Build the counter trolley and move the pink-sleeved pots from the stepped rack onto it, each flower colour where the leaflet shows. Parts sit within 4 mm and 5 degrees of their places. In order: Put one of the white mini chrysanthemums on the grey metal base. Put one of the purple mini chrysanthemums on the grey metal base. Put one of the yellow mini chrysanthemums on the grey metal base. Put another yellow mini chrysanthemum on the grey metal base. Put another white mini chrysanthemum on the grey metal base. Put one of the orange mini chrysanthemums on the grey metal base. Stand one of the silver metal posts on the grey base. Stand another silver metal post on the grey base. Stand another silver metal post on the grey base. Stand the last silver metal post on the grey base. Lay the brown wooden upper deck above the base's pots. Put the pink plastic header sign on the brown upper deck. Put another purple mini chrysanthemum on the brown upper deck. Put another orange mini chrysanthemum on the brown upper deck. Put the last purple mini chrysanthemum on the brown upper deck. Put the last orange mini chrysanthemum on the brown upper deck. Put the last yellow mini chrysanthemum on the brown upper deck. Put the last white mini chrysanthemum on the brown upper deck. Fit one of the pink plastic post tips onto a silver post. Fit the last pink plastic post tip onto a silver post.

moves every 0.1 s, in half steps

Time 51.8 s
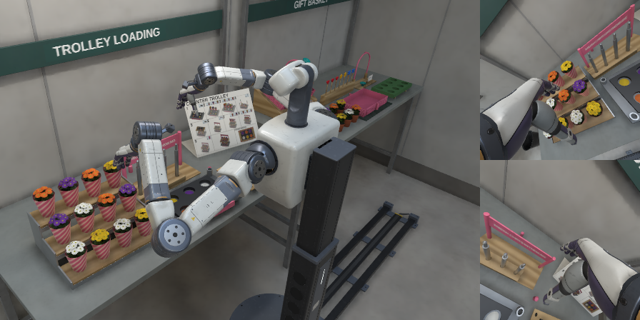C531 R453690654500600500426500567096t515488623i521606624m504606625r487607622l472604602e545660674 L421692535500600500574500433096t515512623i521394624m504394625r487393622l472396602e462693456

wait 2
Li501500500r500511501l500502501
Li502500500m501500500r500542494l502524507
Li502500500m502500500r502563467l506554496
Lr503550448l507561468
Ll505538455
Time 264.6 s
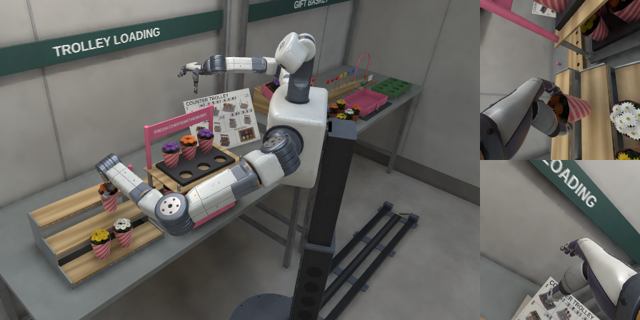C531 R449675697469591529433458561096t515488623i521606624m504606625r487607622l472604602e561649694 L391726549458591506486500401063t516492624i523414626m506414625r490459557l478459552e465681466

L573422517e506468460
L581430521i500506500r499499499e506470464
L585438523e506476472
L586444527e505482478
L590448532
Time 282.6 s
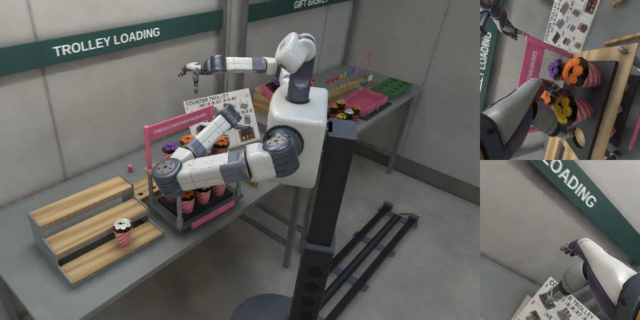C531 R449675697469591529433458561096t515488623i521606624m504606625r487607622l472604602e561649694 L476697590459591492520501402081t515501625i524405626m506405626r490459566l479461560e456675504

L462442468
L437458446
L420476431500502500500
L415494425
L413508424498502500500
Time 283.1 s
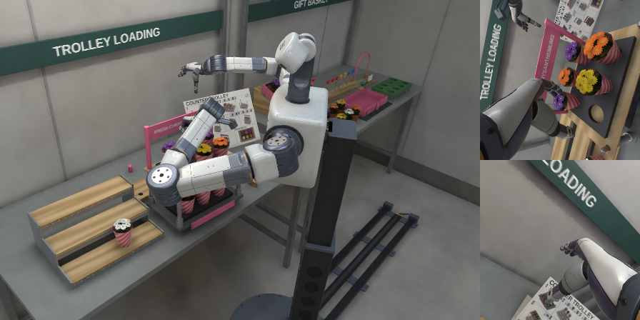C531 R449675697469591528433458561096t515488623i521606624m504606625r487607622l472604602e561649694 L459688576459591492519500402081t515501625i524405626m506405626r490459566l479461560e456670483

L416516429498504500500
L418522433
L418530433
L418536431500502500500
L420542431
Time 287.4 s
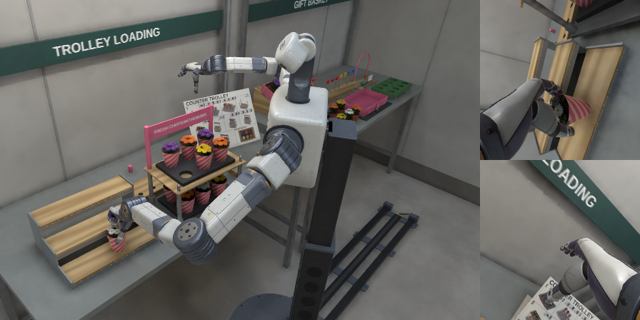C531 R449675697469591529433458561096t515488623i521606624m504606625r487607622l472604602e561649694 L402753525459591488528500404072t515497625i524410626m506410626r490459566l479461560e480688448

Lt500493500i500504500m500505500
Lt500501500m500501500
Lt500495500i499502500m500503499r500500498l500499499
Lt500489500i499505500m500506499r500500497l501500497
Lt500487500i499506500m500507499l501500497
Lt500486500i500507500m500508499r500500497l501500497
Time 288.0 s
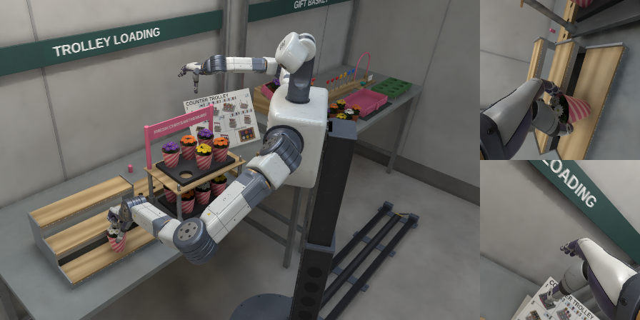C531 R449675697469591529433458561096t515488623i521606624m504606625r487607622l472604602e561649694 L402753525459591488528500404063t516493625i524415626m506414625r490460563l479461557e480688448

Lt500487499r500500497l501500497
Lm500509499
Lr500500497l500500498
hold
L500494500r500499497l500499498
L500474500
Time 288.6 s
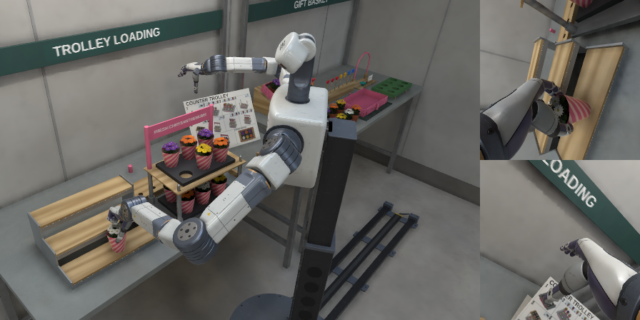C531 R449675697469591529433458561096t515488623i521606624m504606625r487607622l472604602e561649694 L402753525459591488528500404063t516493625i524416626m507415626r490460559l479461554e480688448

L504448502
L515424513m500508499r500499498l500499499
L527412524
L538410534
L548416541r499499499l500499499
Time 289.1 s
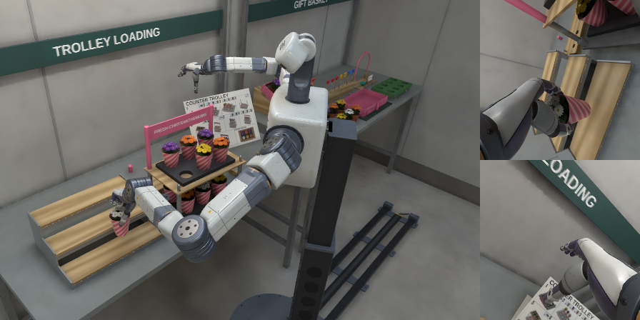C531 R449675697469591529433458561096t515488623i521606624m504606625r487607622l472604602e561649694 L407734529459590488528500404063t516493625i524416626m507415626r490458556l478459551e479682445

L553420545
L557424550
L559430552
L561432554
L563436554e470486528
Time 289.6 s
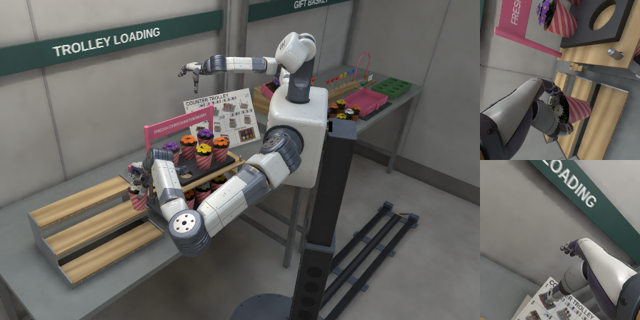C531 R449675697469591529433458561096t515488623i521606624m504606625r487607622l472604602e561649694 L423714542459590488528500404063t516493625i524416626m507415626r490457556l478458551e475679448

L565438556
L567440558
L566444560
L568446560
L570452560
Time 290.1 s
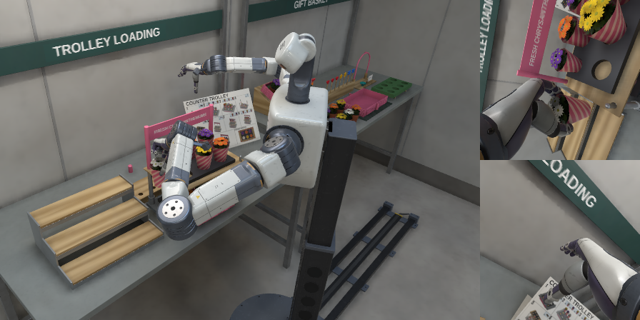C531 R449675697469591529433458561096t515488623i521606624m504606625r487607622l472604602e561649694 L440699557459590488528500404063t516493625i524416626m507415626r490457556l478458551e466677461

L574460565
L572470565
L563490556
L553510545
L532526528
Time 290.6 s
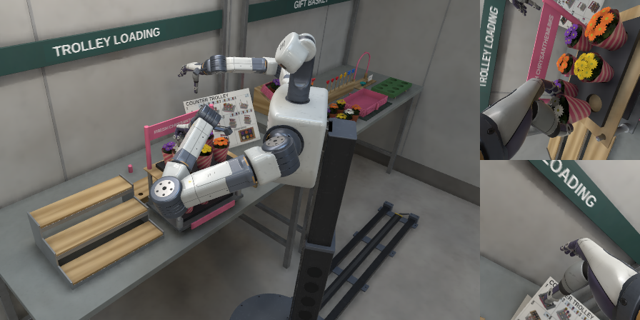C531 R449675698469591529433458561096t515488623i521606624m504606625r487607622l472604602e561649694 L458694573459590488528499404063t516493625i524416626m507415626r490457556l478458551e458677482

L515534513
L504526502
hold
hold
hold
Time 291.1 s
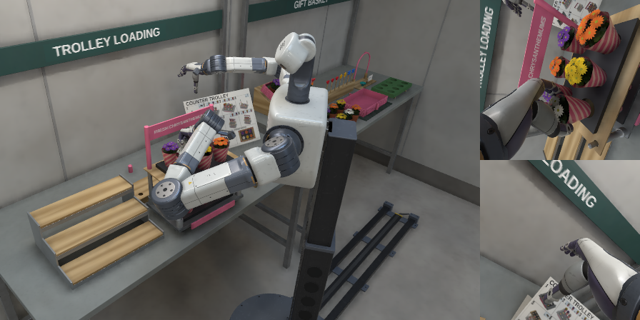C531 R449675697469591529433458561096t515488623i521606624m504606625r487607622l472604602e561649694 L460699574459591488528500404063t516493625i524416626m507415626r490457556l478458551e459680483

L502500500
L502504502
L502508502
L502510502
L502512502
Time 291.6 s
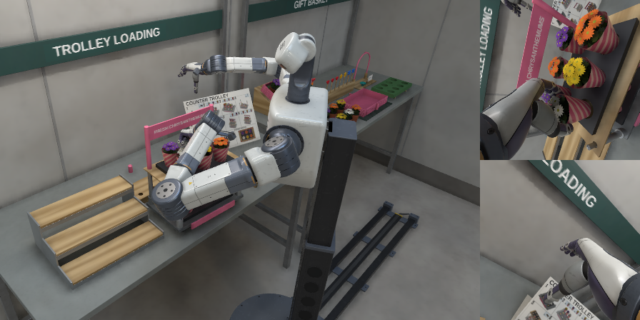C531 R449675697469591529433458561096t515488623i521606624m504606625r487607622l472604602e561649694 L460700575459591488528500404063t516493625i524416626m507415626r490457556l478458551e459681483

L500512500
L500512500
L500510500
L500510500
L500512500
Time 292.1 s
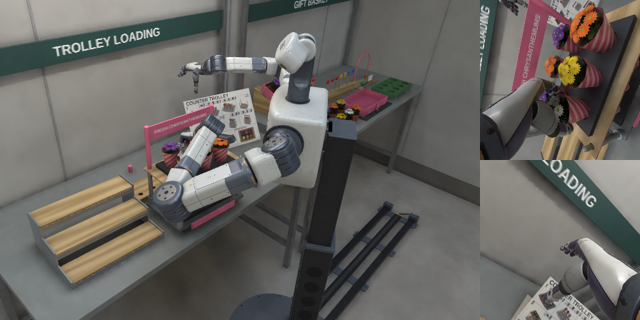C531 R449675697469591529433458561096t515488623i521606624m504606625r487607622l472604602e561649694 L460703575459591488528500404063t516493625i524416626m507415626r490457556l478458551e460683483

L500512500
L500508500
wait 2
Lt500490500i499504500m500505499
Lt500497500i500501500m500502500
Lt500501500i500499500m500499500
Lt500503500i500497500m500497500
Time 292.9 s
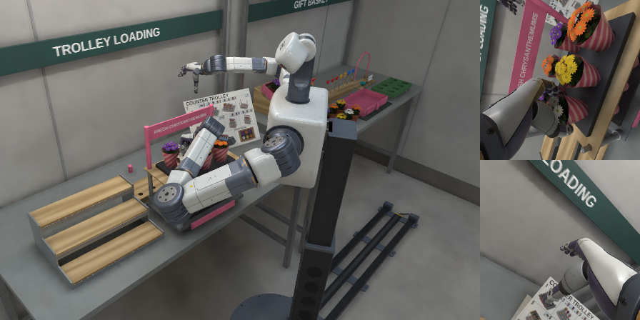C531 R449675697469591529433458561096t515488623i521606624m504606625r487607622l472604602e561649694 L460705575459591488528500404065t515495624i524415626m506414626r490457556l478458551e461684482

Lt500505500i500493500m500494500
Lt500508500i500490500m500491500r500502503l500501501
Lt500505500i500493500m500494500r500502506l501502505
Lr500501505l500502504
Lr500500503l501502504
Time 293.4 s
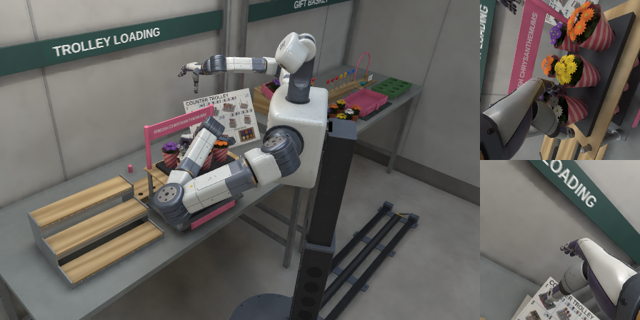C531 R449675697469591529433458561096t515488623i521606624m504606625r487607622l472604602e561649694 L460705575459591488528499404081t515502624i524406626m507405626r490459561l478460555e461684482

Lr500500502l501501504
Lr500500502l501500504
Lr500500502
Lr500500502
L500494500r500500502l500500501
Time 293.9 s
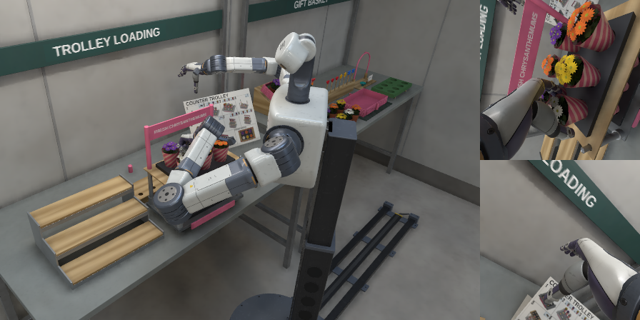C531 R449675697469591529433458561096t515488623i521606624m504606625r487607622l472604602e561649694 L460705575459591488528499404081t515502624i524406626m507405626r490459564l479461559e461684482

L500470500e490478505
L498444498r500500501
L489432487502494498500
L474436470504488498500
L451452445506480496500
